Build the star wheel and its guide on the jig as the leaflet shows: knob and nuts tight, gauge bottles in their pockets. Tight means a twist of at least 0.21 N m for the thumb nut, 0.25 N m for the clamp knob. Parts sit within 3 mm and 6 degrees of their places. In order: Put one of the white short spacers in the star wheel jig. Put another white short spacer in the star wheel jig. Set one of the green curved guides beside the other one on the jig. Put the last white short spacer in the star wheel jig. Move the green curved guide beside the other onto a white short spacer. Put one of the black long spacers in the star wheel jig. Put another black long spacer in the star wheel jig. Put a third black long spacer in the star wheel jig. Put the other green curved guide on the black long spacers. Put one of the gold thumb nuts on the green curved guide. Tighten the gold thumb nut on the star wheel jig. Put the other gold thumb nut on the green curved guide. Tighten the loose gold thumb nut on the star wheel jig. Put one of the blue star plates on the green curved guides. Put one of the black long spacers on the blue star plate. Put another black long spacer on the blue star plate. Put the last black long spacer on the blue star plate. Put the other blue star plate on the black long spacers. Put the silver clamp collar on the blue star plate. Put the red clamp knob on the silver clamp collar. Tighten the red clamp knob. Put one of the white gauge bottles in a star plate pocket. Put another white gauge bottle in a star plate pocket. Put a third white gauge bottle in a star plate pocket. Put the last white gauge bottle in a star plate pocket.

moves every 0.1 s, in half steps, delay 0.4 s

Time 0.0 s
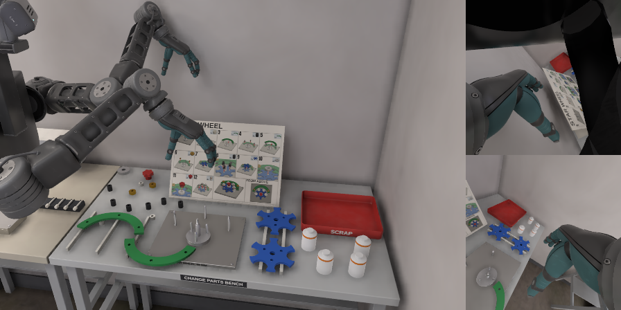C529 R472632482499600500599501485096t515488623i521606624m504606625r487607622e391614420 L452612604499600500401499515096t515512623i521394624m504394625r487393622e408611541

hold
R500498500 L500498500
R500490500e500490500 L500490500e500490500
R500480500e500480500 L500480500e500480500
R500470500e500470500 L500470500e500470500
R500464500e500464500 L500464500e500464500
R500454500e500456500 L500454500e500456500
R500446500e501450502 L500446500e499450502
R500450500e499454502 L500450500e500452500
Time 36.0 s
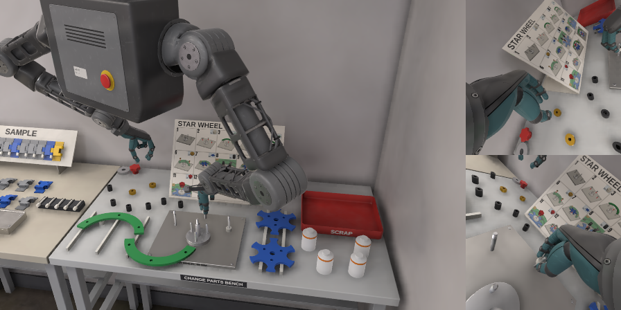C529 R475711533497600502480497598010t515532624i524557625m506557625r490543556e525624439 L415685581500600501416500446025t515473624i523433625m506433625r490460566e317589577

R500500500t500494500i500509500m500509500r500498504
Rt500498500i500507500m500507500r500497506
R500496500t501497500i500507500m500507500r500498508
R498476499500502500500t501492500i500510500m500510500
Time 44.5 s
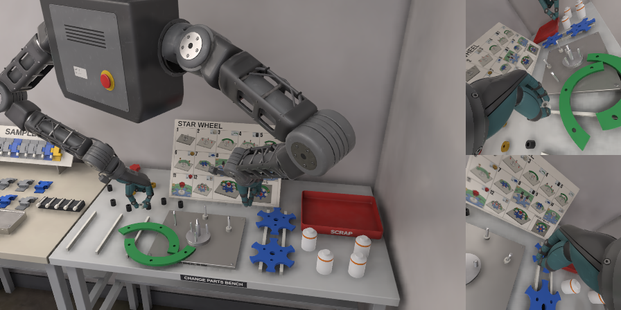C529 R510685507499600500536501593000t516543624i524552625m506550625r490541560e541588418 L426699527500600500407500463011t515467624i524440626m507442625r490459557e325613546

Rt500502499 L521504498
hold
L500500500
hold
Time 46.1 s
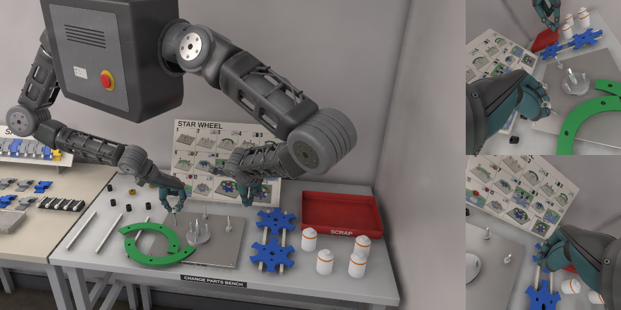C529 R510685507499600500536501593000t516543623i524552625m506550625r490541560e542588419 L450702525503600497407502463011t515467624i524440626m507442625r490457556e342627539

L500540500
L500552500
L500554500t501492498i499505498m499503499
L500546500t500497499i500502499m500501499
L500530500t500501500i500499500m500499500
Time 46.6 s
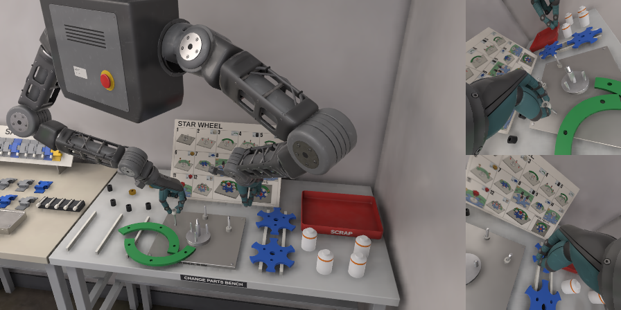C529 R510685507499600500536501593000t516543623i524552625m506550625r490541560e542588419 L450705524503600497407501463011t515467624i524440626m507442625r490457556e342628539

L499514502t500503500i500497500m501497500
Lt500505500i500495500m500495500
L500500500t500506500i500493500m500492500r500502504
Lt500503500i500496500m500494500r500503506
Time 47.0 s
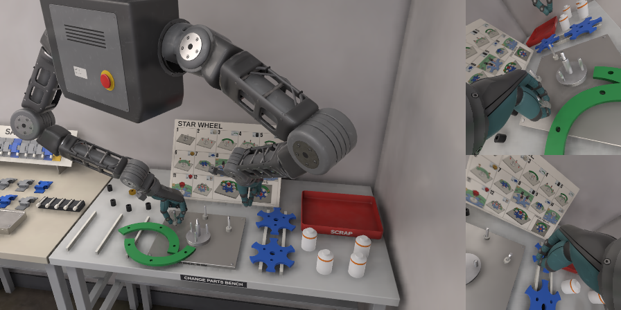C529 R510685507499600500536501593000t516543623i524552625m506550625r490541560e542588419 L450715524503600497407501463012t515468624i524440626m506442625r490457556e345630537

Lm500497500r500503507
R497500503 L500496500r500501506
R481504513 L496476505
R462506528 L491456516500498500500r500499502e480490517
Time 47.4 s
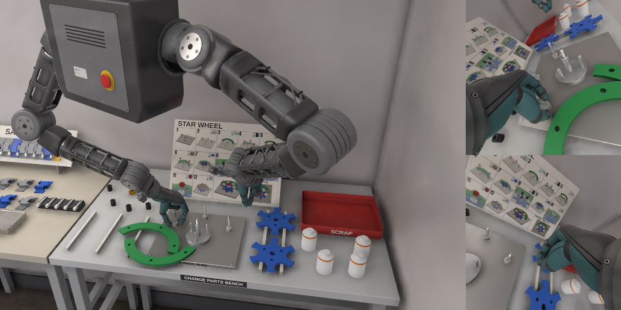C529 R510685507499600500536501593000t516543623i524552625m506550625r490541560e542588419 L450716525503600497407502463025t515473624i524433626m507435625r490459558e346630537

R443512545 L479444542501494502500e468482530
R430516558498500499500 L472438567501490502500r500500501e459476540
R417522567 L462436587501488502500e452466550
R412528570 L454438599501486502500e449460558
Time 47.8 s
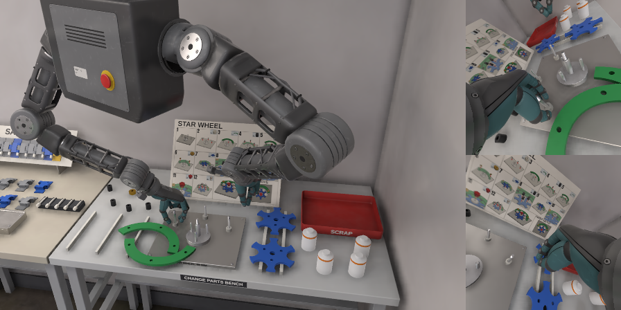C529 R506686510499600500536501593000t516543623i524552625m506550625r490541560e539593419 L449711526503600497407502463026t515473624i524433626m507433625r490460565e344629539

R421532562 L452440605501486502500e451454565
R439536549500498500500 L455444601503488503500e455452566
R464536531 L460452590504490501500
R481532515 L466462578502490501500
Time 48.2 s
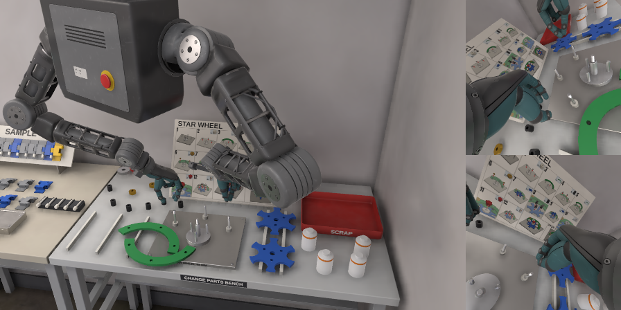C529 R492690522499600499536501593000t516543623i524552625m506550625r490541560e528609422 L443700540501600498410500456026t515473624i524433626m507433625r490460566e337624546

R493520504 L474472559499492502500
L482480540501494502500
L492490521
hold
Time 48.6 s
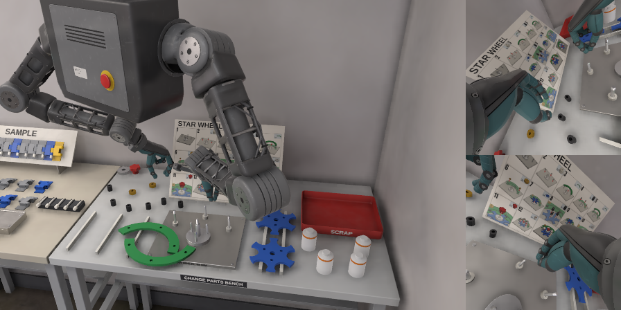C529 R481698531499600499535501594000t516543623i524552625m506550625r490541560e515625431 L433688563500600500415500448026t515473624i524433626m507433625r490460566e326612562

hold
R498498499
R486490498500498500500t499500500i500501500m500501500r500500501
R469482493500496500500t499489501i501511501m500512501r500499503
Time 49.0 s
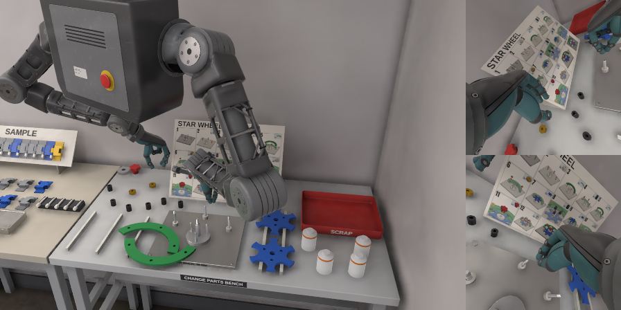C529 R480699531499600499535501594000t516543623i524552625m506550625r490541560e514625431 L431685568499600500416500446026t515473624i524433626m507433625r490460566e324608566

R438486485500494500500t499478501i501522501m501521501r500499505
R408494479501490498500t500477501i500516500m500523500r500499505
R385504474501488498500i499514499r500500503
R375510471500486500500t500493500e439516501
R373518470500484500500i499504500e440516505
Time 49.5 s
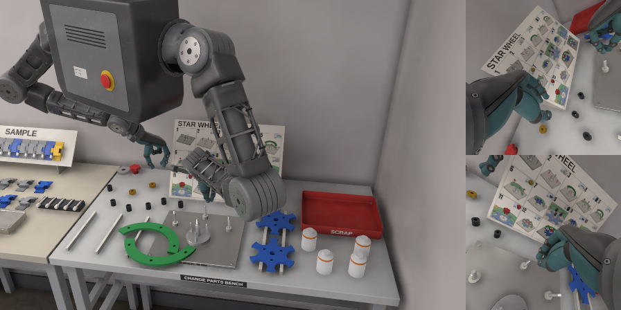C529 R477697531499600499534501594000t515541624i524555626m506553625r490541561e513625431 L431685568499600501416500446026t515473624i524433626m507433625r490460566e324608566

R379526472500486500500e438516506
R397540475500488500500
R420550482501488502500
R453550488501490502500
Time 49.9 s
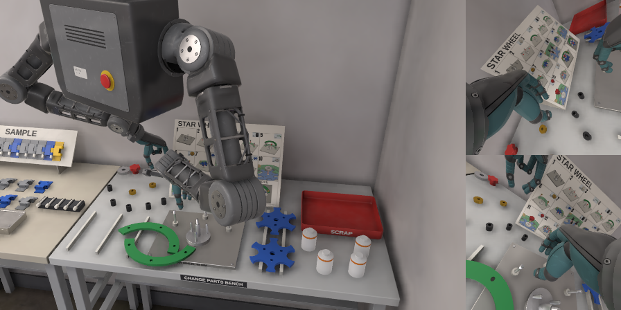C529 R451697525500600499525501597043t515518625i524576625m506576625r490540566e498629430 L431685568499600501416500446026t515473624i524433626m507433625r490460566e324608565

R479544494
R494526498500498500500
hold
hold
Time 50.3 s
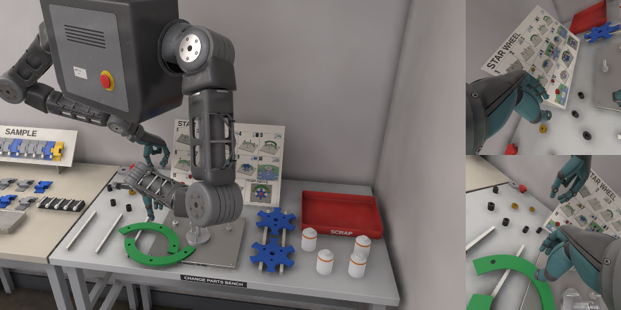C529 R431706521500600500515500599044t515517625i523576626m506576625r490540566e488632433 L431685568499600501416500446026t515473624i524433626m507433625r490460566e324609566

hold
R500518500
R500534500499500502500t500506500i500494500m500495500
R500530500
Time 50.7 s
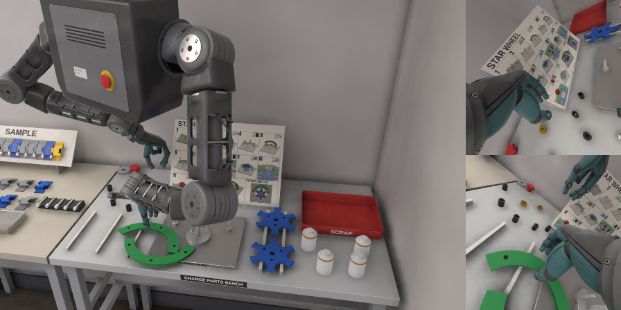C529 R430711520500600500514500599044t515517625i523576626m506576625r490540566e488633434 L431685568499600501416500446026t515473624i524433626m507433625r490460566e324608566

R500520500t500506500i500494500m500495500
R500510500t500505500i500494500m500495500
Rt500505500i500494500m500495500
Rt500505500i500494500m500495500
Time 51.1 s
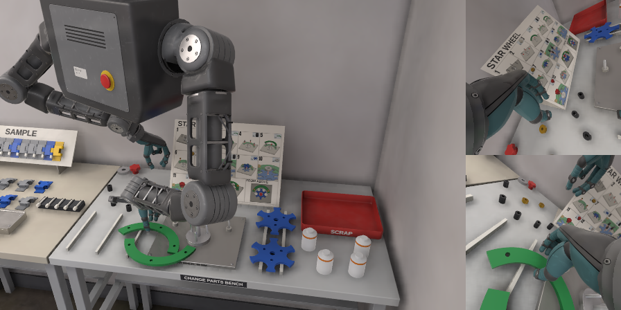C529 R430715520499600500514500599038t515520625i523573626m506574625r490540566e487633435 L431685568499600501416500446026t515473624i524433626m507433625r490460566e324608566

Rt500502499i500498499m500499500
Rt501513497i499494498m500496498r500500498
Rt502524492i499489496m499491496r500500497
R500496500t503530489i498485495m499487495r500500497
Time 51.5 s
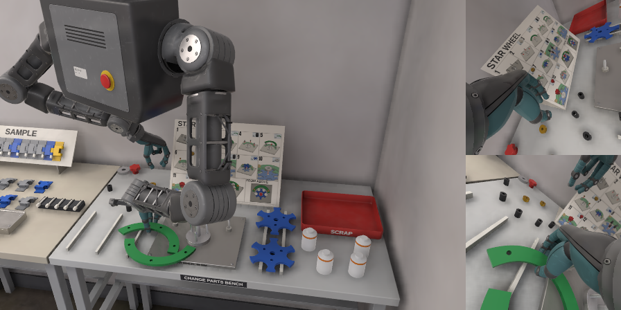C529 R430717520499600500514500599028t515524625i524566626m506568626r490540566e487633436 L431685568499600501416500446026t515473624i524433626m507433625r490460566e324608566

R500474500r500500497
R500448500t503528490i498484495r500500497e512492487
R502420501500496500500r500500497e518490482
R513406506498492499500r500500497e527488481
R547416516498484499500e555490489
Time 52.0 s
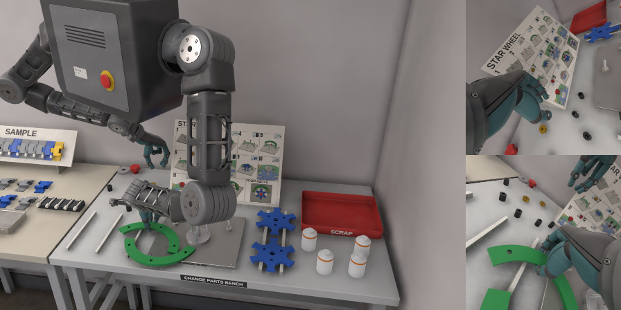C529 R430716520499600500514500599025t515527624i524566625m506567625r490540563e487633436 L431685568499600501416500446026t515473624i524433626m507433625r490460566e324608566

R586438532501476498500r500501497e590488506
R615464543501472498500e613486521
R620484544501472498500e619478529
R609500541500474500500r500501499
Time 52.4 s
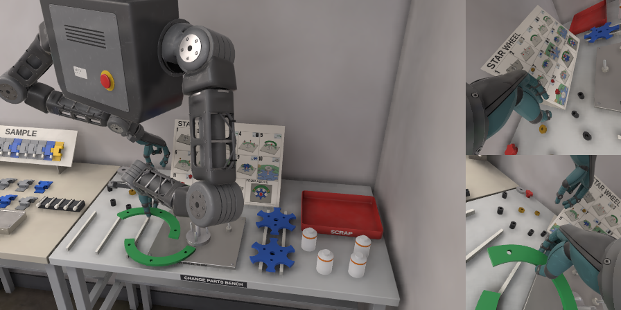C529 R434697521499600499508501600025t515527624i524566625m506567625r490540559e494631431 L431685568499600500416500446026t515473624i524433626m507433625r490460566e324608566

R592510534500480500500
R556524521500486500500
R525534507
R506526502500498500500
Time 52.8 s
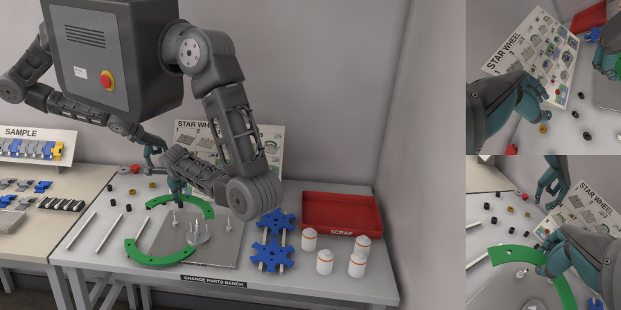C529 R455693529500600500490500599025t515527624i524566625m506567625r490541557e512628435 L431685568499600501416500446026t515473624i524433626m507433625r490460566e324608565

hold
hold
hold
hold
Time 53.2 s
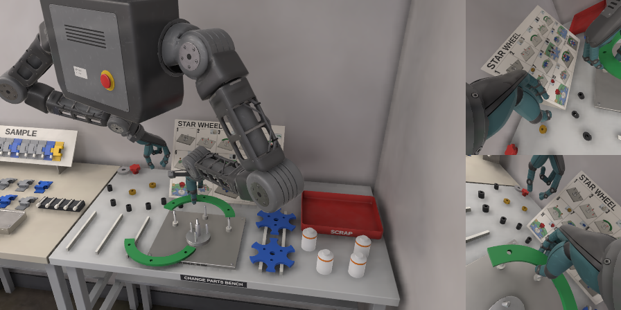C529 R466699533500600500481500598025t515527624i524566625m506567625r490542556e524625439 L431685568499600501416500446026t515473624i524433626m507433625r490460566e324608566

R498504499501500498500
R499508498501500496500
R499512498500500494500
R499512498
R498510499501500498500
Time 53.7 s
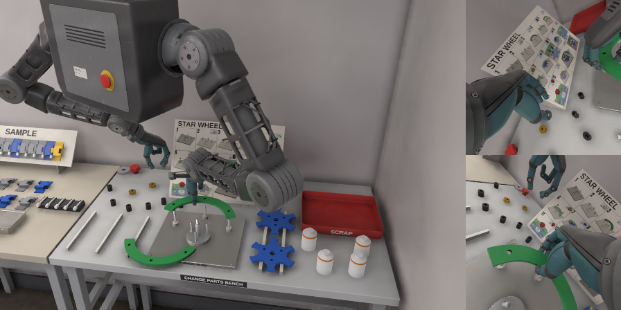C529 R466699533500600500481500598025t515527624i524566625m506567625r490542556e524625439 L431685568499600501416500446026t515473624i524433626m507433625r490460566e324608566

R498510499
R500512500
R500512500
R501510498
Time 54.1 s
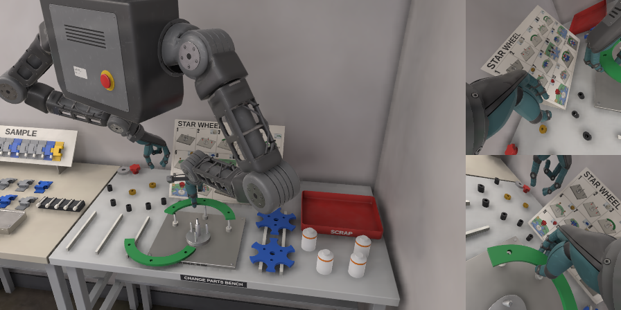C529 R465701532503600500481501598025t515527624i524566625m506567625r490542556e522626439 L431685568499600501416500446026t515473624i524433626m507433625r490460566e324608566

R500506500
R500502500
hold
hold
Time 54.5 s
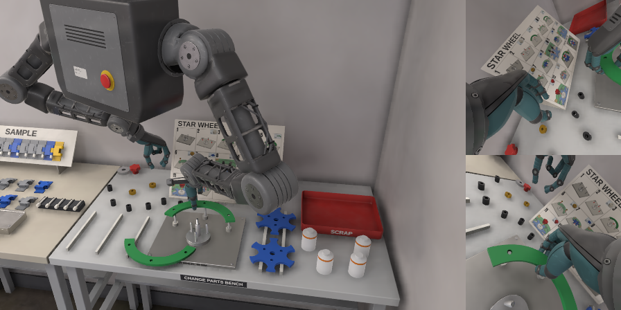C529 R465704532503600500481500598025t515527624i524566625m506567625r490542556e521626439 L431685568499600501416500446026t515473624i524433626m507433625r490460566e324608566

R500500500
R501504502501500498500
R501508502
R499508502501500498500
R498506499
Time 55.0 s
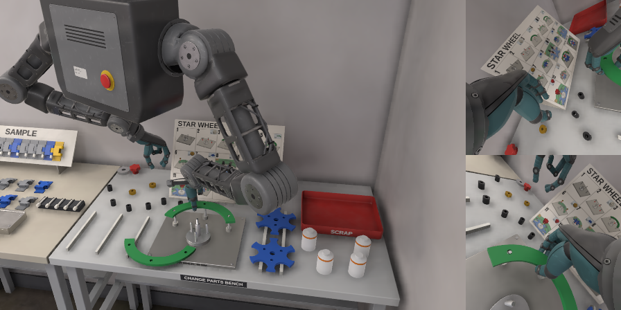C529 R465704532503600500481500598025t515527624i524566625m506567625r490542556e521626439 L431685568499600501416500446026t515473624i524433626m507433625r490460566e324608566

R499504498
R501504498
R502504499
R502504501
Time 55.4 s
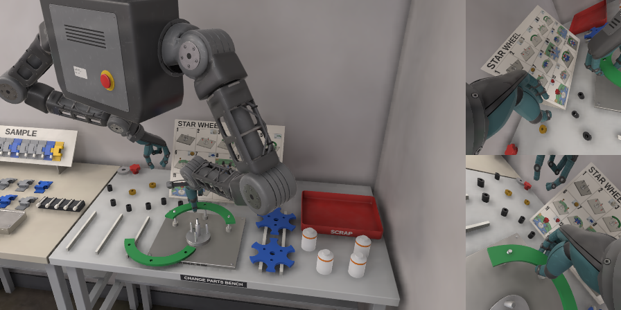C529 R465706532505600501481500598025t515527624i524566625m506567625r490542556e520627439 L431685568499600501416500446026t515473624i524433626m507433625r490460566e324608566

hold
R499502502
hold
hold
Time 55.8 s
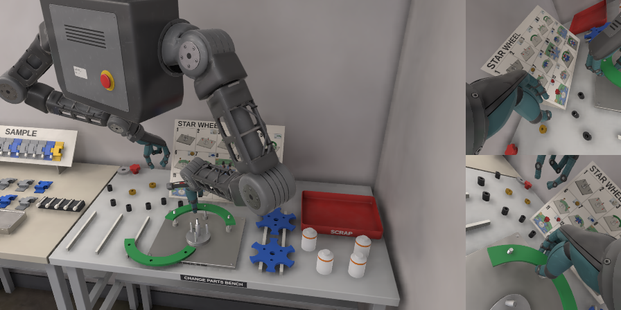C529 R466707532505600501481500598025t515527624i524566625m506567625r490542556e520627439 L431685568499600501416500446026t515473624i524433626m507433625r490460566e324608566

R500500500
hold
R500506500
R500524500
R501538498t502520494i498488497m500491497r500501500
